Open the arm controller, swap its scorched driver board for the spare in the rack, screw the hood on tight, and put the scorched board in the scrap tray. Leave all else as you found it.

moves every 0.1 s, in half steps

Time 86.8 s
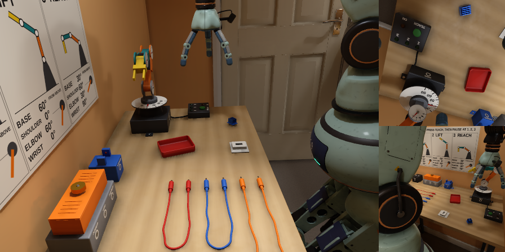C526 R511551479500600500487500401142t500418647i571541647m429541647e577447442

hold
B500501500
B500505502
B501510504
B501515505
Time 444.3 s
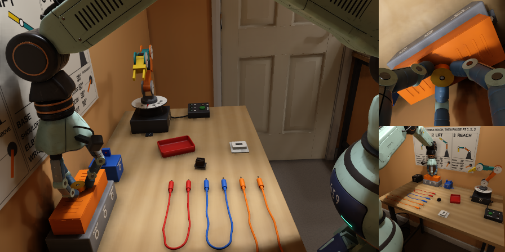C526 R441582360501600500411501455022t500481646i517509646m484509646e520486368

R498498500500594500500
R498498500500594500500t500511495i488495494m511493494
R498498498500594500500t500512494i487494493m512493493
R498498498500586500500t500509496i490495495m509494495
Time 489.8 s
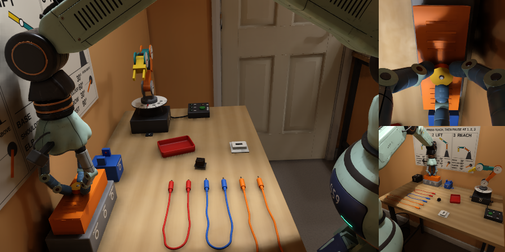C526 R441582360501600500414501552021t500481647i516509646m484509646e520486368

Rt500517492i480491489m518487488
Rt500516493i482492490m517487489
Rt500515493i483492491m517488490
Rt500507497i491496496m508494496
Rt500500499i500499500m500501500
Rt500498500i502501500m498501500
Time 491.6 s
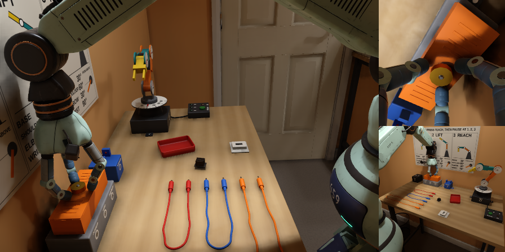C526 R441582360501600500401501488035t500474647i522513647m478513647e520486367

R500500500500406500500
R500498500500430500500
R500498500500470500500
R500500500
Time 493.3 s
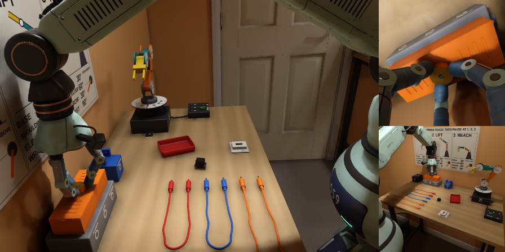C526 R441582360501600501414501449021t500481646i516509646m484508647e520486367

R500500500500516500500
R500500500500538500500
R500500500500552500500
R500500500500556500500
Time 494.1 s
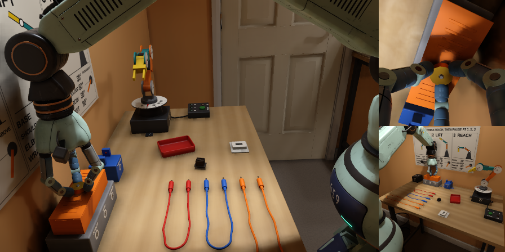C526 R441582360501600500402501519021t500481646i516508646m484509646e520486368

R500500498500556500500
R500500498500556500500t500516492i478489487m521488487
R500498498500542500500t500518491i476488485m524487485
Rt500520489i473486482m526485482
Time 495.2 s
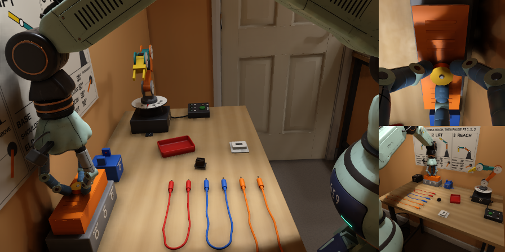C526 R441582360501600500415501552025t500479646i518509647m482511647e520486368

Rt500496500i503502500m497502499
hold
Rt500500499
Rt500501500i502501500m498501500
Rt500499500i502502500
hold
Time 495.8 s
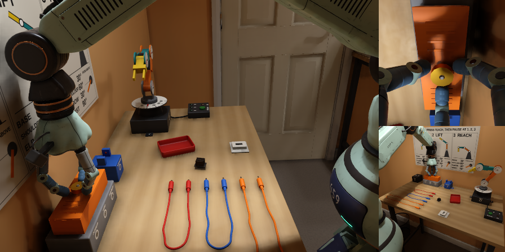C526 R441582360501600500415501552032t500476646i521512647m479512647e520486368

R498500500500476500500
R498500500500436500500
R500500500500412500500t500500501
R500498500500406500500
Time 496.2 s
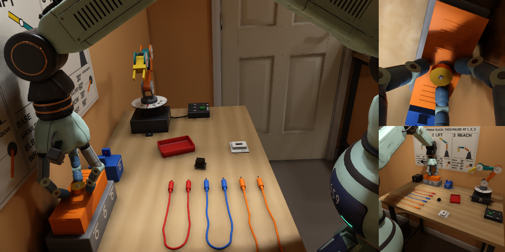C526 R441582360501600500401501514034t500475646i522513647m478513647e520486368

R500498500500408500500
R500500500500406500500
R500500500500430500500
R500500500500470500500
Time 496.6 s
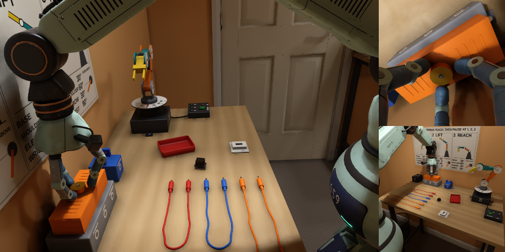C526 R441581360501600501412501452034t500475647i522513647m478513647e521486367

hold
Rt500502500i498499500m501499500
Rt500506500i495497500m508495500
Rm504497500
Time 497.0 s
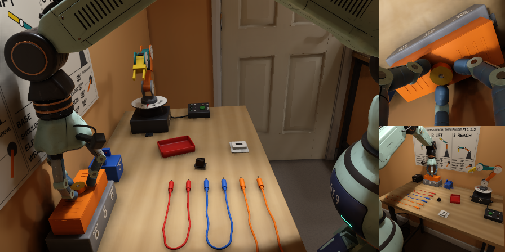C526 R441581360501600501414501449030t500477647i521512647m480512647e521485367

Rt500506500i495497500m505497500
Rt500501500i495497500m501500500
R500502500t500506497i494496497m507496497
Rt500515493i483490490m518489490
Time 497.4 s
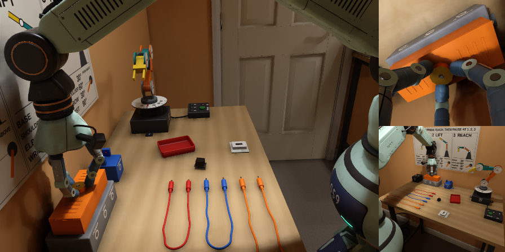C526 R441582360501600501414501449022t500480647i516510647m484510647e521485367

Rt500519491i479488487m522487487
hold
R500500500500508500500t500517491i481488488m519487487
R500500500500524500500m519487488
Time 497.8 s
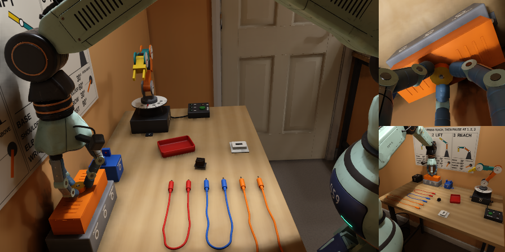C526 R441582360501600501411501454020t500482646i516509646m485510646e520486367

R500500500500532500500
R500500500500536500500
R500500500500536500500t500519491i477488486m520484486
R500500500500536500500t500521489i474487483m522482483
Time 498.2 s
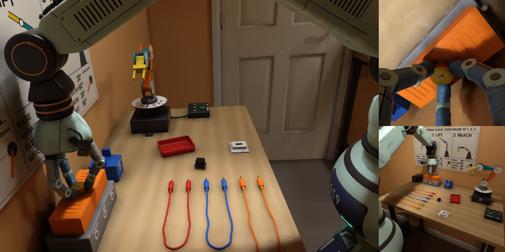C526 R441582360501600501402501479020t500482646i516508646m486511646e520486367

R500500500500536500500t500523487i472486481m524480481
R500500500500536500500
R500498498500534500500
R498498498500536500500
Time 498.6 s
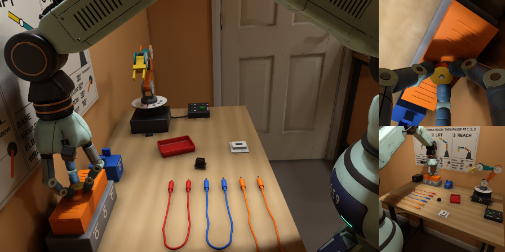C526 R441582360501600500400501506020t500482646i516508646m486511646e520486368

R498500498500536500500
R498500498500534502500
R498500498500536502500m523479481
R498500498500536500500
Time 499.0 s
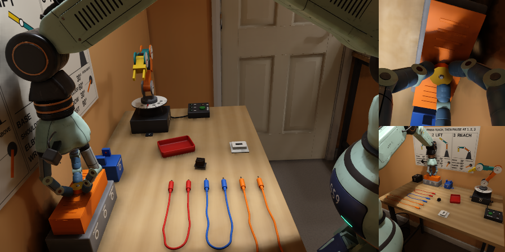C526 R441582360501600500405501532020t500482646i516508646m486511646e520486368

R498500498500536500500
R498500498500536500500
R500500498500526500500i472487481m522478481
R498500498500512502500
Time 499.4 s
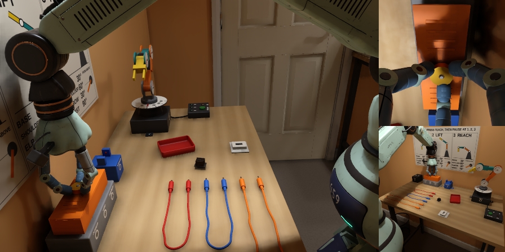C526 R441582360501600500414501551020t500482646i516508646m486511646e520486368

hold
Ri472488481m522477481
R500500500
hold
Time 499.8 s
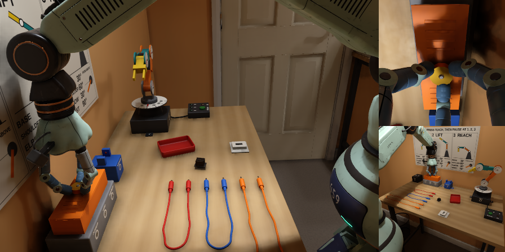C526 R441582360500600500414501552020t500481646i516508646m486510646e521485368

Rm521476481
hold
hold
Rt500514494i483493491m514487491
Rt500501499i498499499m502499499
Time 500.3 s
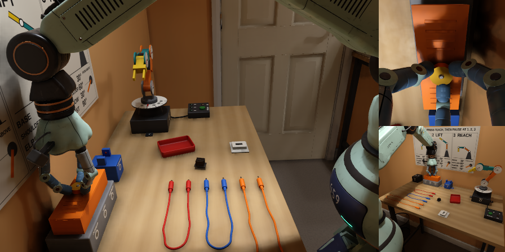C526 R441582360500600500414501551020t500481646i516508646m486510646e521485368

Rt500498500i502501500m499501500
Rt500496500i503502500m497502500
Rt500495500i504503500m494502500
Rt500495500i504503500m493501500
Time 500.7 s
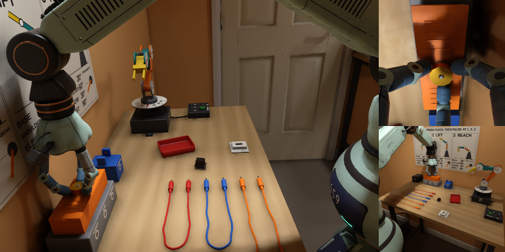C526 R441582360500600500414501552028t500477647i519510646m483513646e521485368

Rt500497500
Rt500499500m497500500
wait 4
R500502500
hold
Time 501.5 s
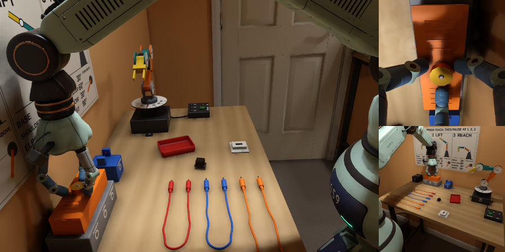C526 R441582360500600500415501552035t500474647i522512646m478513646e521485368

hold
R500490500
R502480500
R509472506
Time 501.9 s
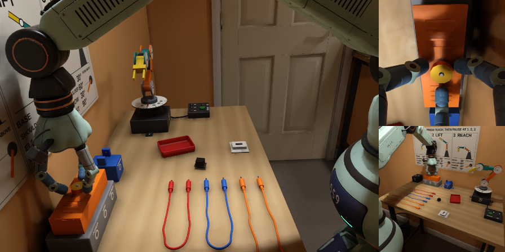C526 R441580360500600500415501552035t500474647i522512646m478513646e521484368

R517470516
R531476529500496500500
R543486540500492500500t500495500i505503500m495503500
R550494543500492500500
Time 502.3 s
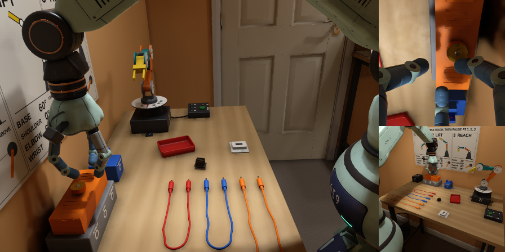C526 R448575366500600500413500549037t500473647i523513646m477513646e527477371

R552500542500492500500
R553504540500490500500
R551506537500490500500
R551508539502492500500
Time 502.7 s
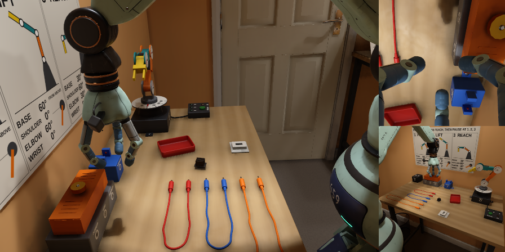C526 R459576375499600499410500543046t500469647i527515646m473516646e534468375

R551510539502492498500
R553510540500490498500
R553512540500490500500
R553514540500492500500
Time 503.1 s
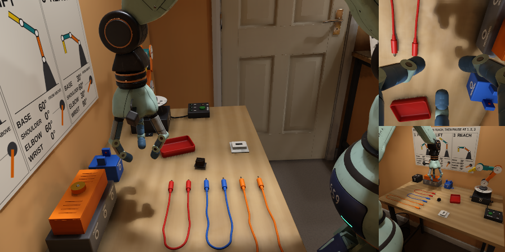C526 R471578384499600500407499537046t500469647i527515646m473516646e540463378

R551514539500492500500
R551516539502490500500
R553518540502490500500
R553518540500492500500
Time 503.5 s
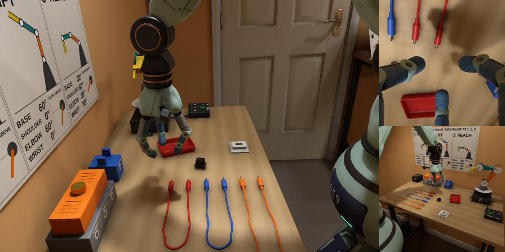C526 R480581392498600500405498531046t500469647i527515646m473516646e545459381

R549520539500492500500
R547524539500492500500
R547526539
R545530536
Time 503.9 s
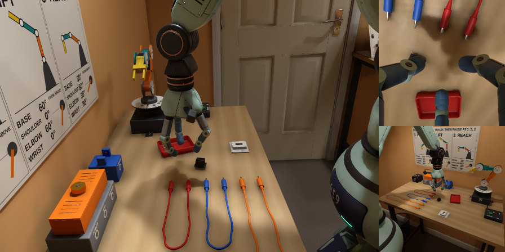C526 R493587402498600499403498525046t500469647i527515646m473516646e548458385

R542534533
R531540525
R523546519
R512544511
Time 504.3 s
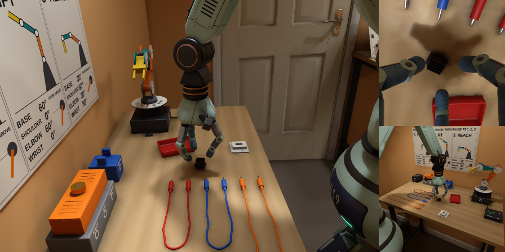C526 R500596408498600499403498525046t500469647i527515646m473516646e545460389

R505536505
R502524500502498500500
R500514498
R500508498
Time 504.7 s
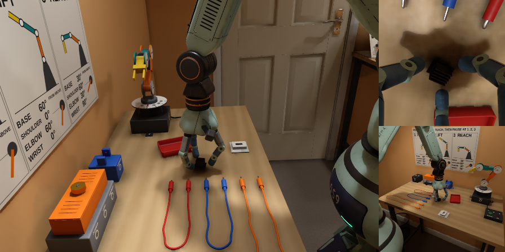C526 R501602408498600500403498524046t500469647i527515646m473516646e541464391

hold
hold
hold
R502498502t500505500i496498500m503498500
Rt500511500i491495500m509495500
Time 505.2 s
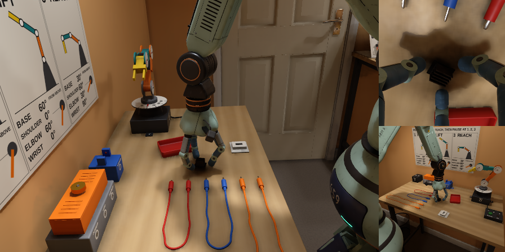C526 R501602408498600500403498524042t500472647i526514646m474515646e541464391

R500500502t500512500i490495500m509494500
Rt500512500i490495500m510494500
Rt500505500i494497500m509495500
Rt500504500i496498500m504498500
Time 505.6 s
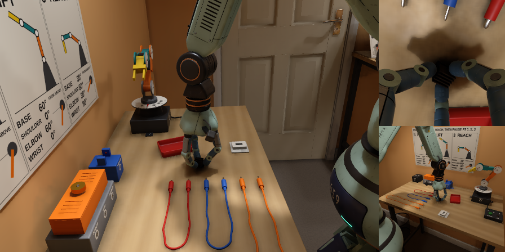C526 R501602409498600500403498524020t500484647i516509647m484509647e541464391

Rt500501500i499499500m501500500
Rt500505498i495497497m504498497
Rt500506497i493496496m507496496
Rt500505498i494497497m506497497
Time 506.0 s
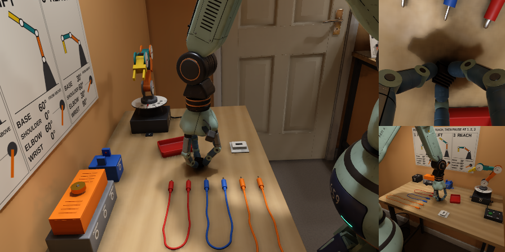C526 R501602409498600500403498524017t500485646i515508646m485509646e541464391

Rt500503498i496498498m504498498
hold
hold
Rt500503499
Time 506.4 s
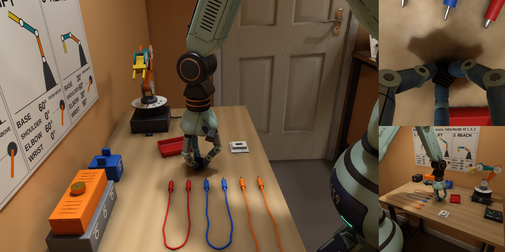C526 R501602409498600500403498524017t500485646i515509646m485509646e541464391

hold
hold
R500496500
R502490500
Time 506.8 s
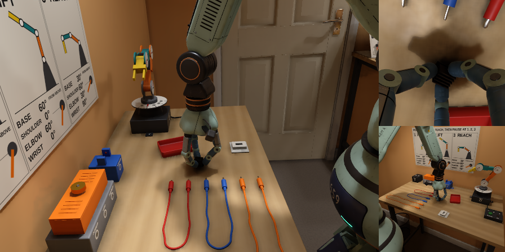C526 R501601409498600500403498524017t500485646i515509646m485509646e542464391

R502482500
R500476502
R494474507500496500500
R489476512500492500500
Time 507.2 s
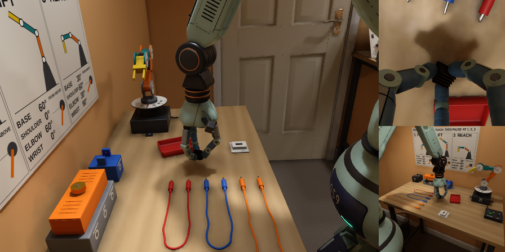C526 R500596410498600500403498522017t500485646i515509646m485509646e545461390

R488480520500488498500
R484482525500482498500
R482488527500480500500i495499499
R482494529500480500500
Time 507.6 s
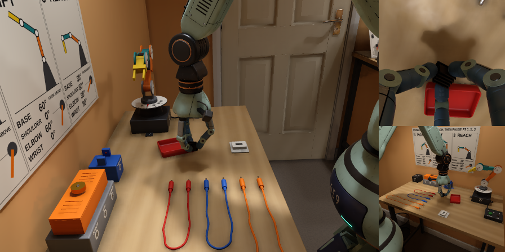C526 R496593415498600500400498509017t500485646i515509646m485509646e545461392

R482498529500480500500
R482500529500480500500
R480500528502480500500
R480500526502480500500
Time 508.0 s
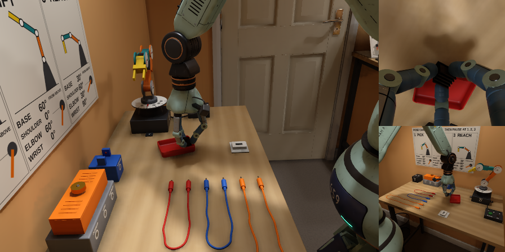C526 R492593421498600500400498494017t500485646i515509647m484509646e543463395

R482500527500480500500
R482500529500478500500
R482502529502480500500
R482504529502480500500i495498497
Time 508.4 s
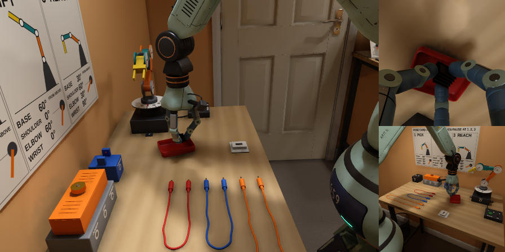C526 R488593428498600500402499478017t500485646i515509647m484509646e541466398

R482508529500484500500
R484512527500488502500
R488516520
R491520512
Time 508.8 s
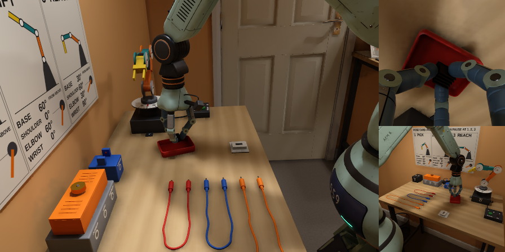C526 R485596433498600500404498471017t500485646i515509646m484509646e538470401

R494522509
R497520505
R500514502
R500508500
